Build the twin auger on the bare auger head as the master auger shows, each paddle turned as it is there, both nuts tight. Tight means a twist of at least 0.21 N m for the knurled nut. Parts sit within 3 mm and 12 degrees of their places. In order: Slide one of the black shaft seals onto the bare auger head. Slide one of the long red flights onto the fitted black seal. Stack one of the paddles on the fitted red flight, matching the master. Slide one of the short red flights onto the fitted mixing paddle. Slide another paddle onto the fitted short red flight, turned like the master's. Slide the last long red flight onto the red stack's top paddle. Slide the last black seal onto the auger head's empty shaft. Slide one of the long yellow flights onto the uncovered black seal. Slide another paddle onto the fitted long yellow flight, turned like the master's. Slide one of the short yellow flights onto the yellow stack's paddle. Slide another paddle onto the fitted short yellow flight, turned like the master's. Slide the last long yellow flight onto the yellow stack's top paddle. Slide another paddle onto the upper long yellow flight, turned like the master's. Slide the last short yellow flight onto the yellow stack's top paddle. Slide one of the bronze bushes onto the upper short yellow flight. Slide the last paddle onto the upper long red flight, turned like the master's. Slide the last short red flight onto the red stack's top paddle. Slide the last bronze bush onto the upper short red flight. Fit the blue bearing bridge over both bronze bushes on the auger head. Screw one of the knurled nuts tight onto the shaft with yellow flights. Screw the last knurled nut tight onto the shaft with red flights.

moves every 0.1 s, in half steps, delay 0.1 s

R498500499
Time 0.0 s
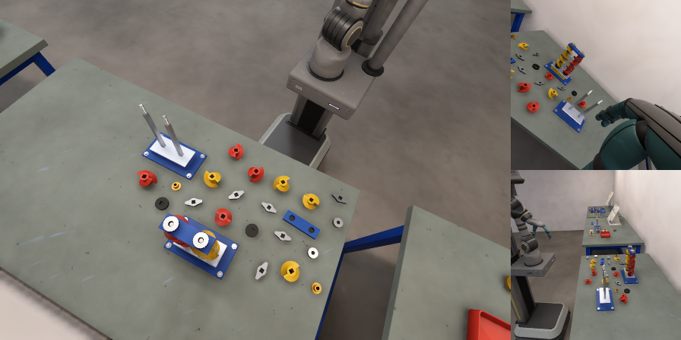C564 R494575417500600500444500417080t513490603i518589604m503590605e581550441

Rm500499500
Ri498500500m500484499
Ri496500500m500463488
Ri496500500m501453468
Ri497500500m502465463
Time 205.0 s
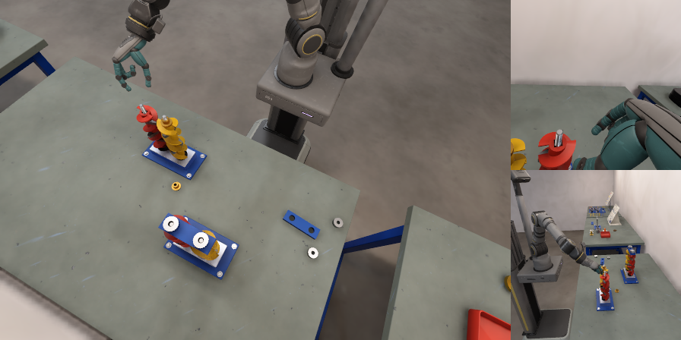C564 R434613360514589456405500470023t513514604i513564605m505536560e527551411

R578458396519534505500m500500502
R562476374520528503500
R543496358518520504500
R527516354518516502500
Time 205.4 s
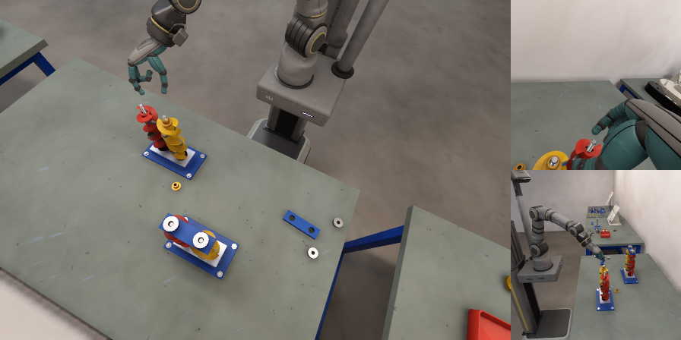C564 R447607342504594465401501489023t513514604i513564605m505536562e533550406

R514540361520514503500
R507566373521514501500
R503598403521516501500
R499622438521516501500
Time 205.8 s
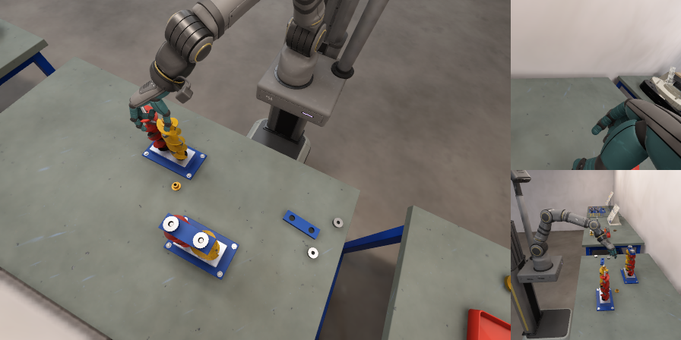C564 R450614319501597477400501498023t513514604i513564605m505536562e527559388

R494636475519518500500
R492642499519518500500
R491644518517518500500
R491642526518518498500
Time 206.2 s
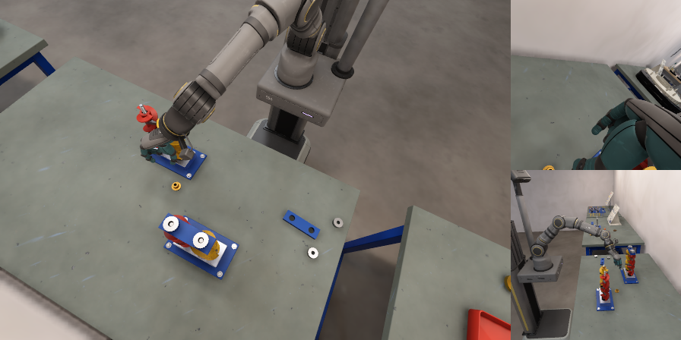C564 R449639314499599489400500509023t513514604i513564605m505536562e524570375

R492638529516516497500
R492628527513514498500
R495604519509510499500
R498576512
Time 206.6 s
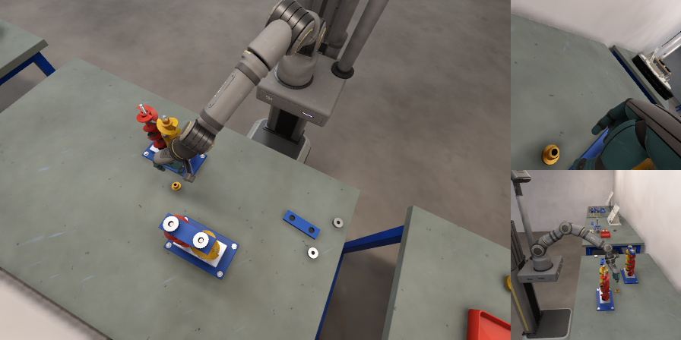C564 R447660319500600498402500518023t513514604i513564605m505536562e522579369

R498542506
hold
hold
hold
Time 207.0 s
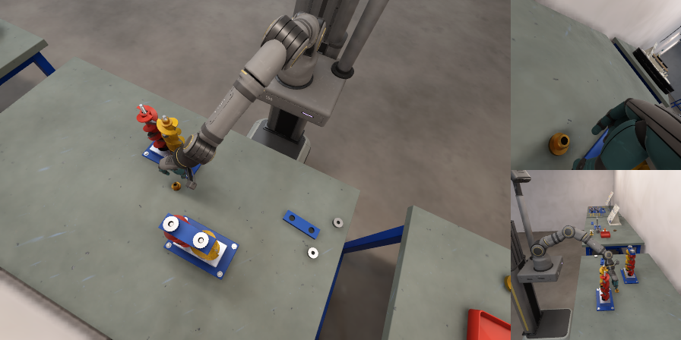C564 R447670320500600500402500520023t513514604i513564605m505536562e521584366

hold
hold
R496512488t500502500i500499500
R494524476t500506500i500495500m500500499
R493536472t500501500i500499500m500500501
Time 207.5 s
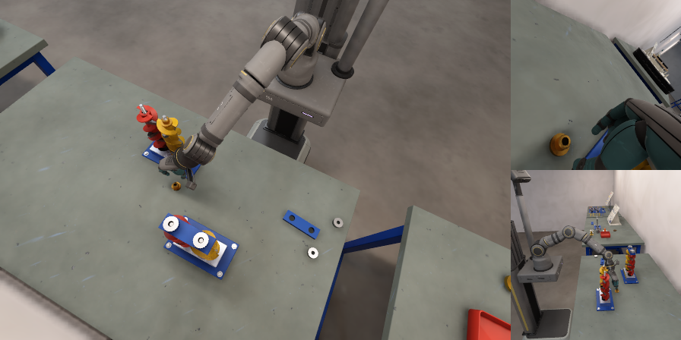C564 R447672319500600500402500520021t513516604i513563605m505536562e521587365

R495538477t500506499i500495499m500500499
R497536486t500499500i500501500m500500501
R498532493i500501500
R499520497
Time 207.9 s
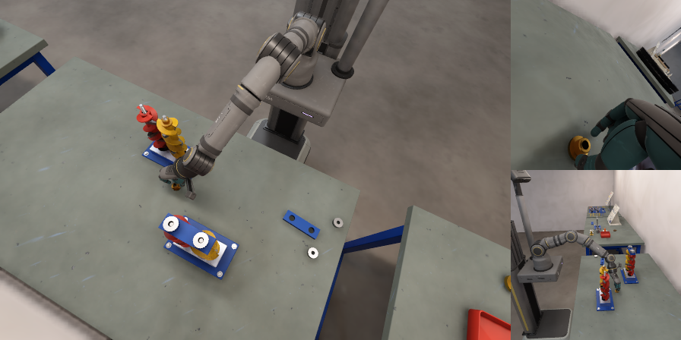C564 R446679315500600500402500520018t513518604i513562605m505536562e519593363

hold
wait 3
Rt500503500i500498500
R499500502t500505500i500496500
hold
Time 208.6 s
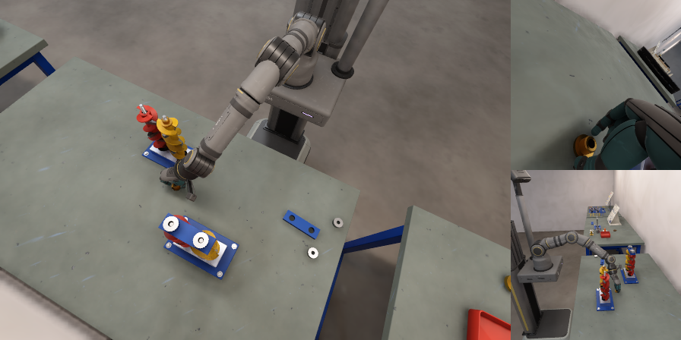C564 R446680315500600500402500520019t513517604i513562605m505536563e519594363

Rt500504500i500496500
Rt500504500i500497500
Rt500504500i500496500
Rt500504500
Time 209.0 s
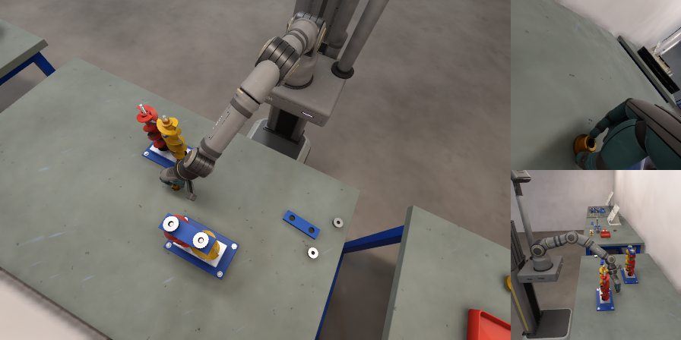C564 R446680315500600500402500520011t513523604i513557605m505536563e519594363

Rt500504500i500496500
Rt500504500i500496500
Rt500501500i500499500
Rt500505498i501496498m500500499
Rt500510496i501491497m500500497
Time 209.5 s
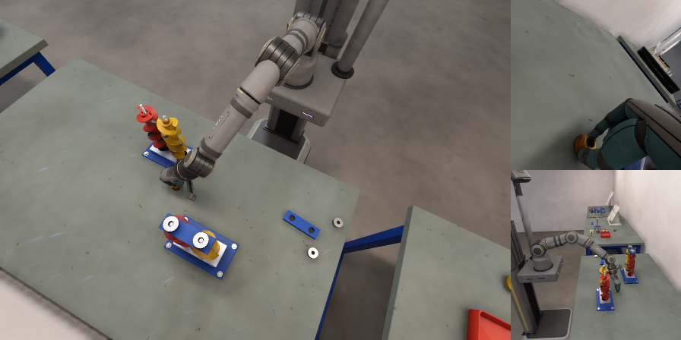C564 R446680315500600500402500520007t513526605i513555605m505536563e519594363

R500494500t501512496i502489497
R498474499i501490497m500500497
R496446501500498500500t501506498i501493498m500500497
R482414502500492500500t501504499i500495499
